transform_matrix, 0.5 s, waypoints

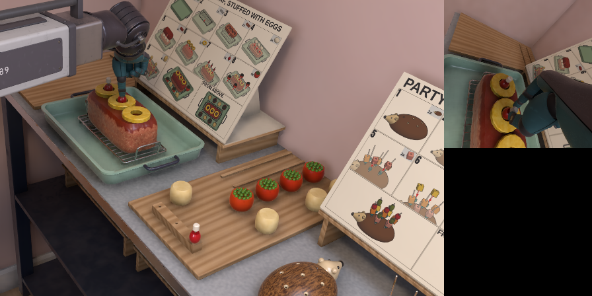R 587 297 135, 0 0 -100, 49 87 0, 0, tips 16 38 122, 16 60 122, 7 33 70, -8 29 64, -17 31 56. Base. Camera 82 -802 731, 51 69 -52, 84 -53 12
matrix: -0.872 0.490 0.005 0.587 0.490 0.872 0.002 0.297 -0.003 0.004 -1.000 0.135; gripper: 0.000; thumb: 0.016 0.038 0.122; index: 0.016 0.060 0.122; middle: 0.007 0.033 0.070; ring: -0.008 0.029 0.064; little: -0.017 0.031 0.056
base: 0.000 0.000 0.000

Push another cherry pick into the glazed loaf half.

matrix: -0.872 0.490 0.005 0.587 0.490 0.872 0.001 0.296 -0.004 0.003 -1.000 0.139; thumb: 0.017 0.041 0.121; index: 0.016 0.058 0.121; middle: 0.007 0.034 0.077; ring: -0.008 0.029 0.069; little: -0.017 0.031 0.062
